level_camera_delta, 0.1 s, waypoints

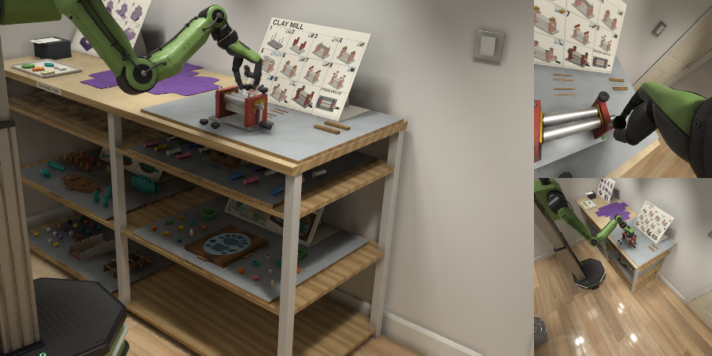R -40 498 1927, 1 100 -1, 100 -1 8, 12, tips 15 27 124, 15 64 125, 7 44 68, -10 40 60. Base. Camera 652, 1 38 92, 100 -3 0

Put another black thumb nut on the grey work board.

R493506486501500501488t501511497i502488496m500500498r500501498 B500500500
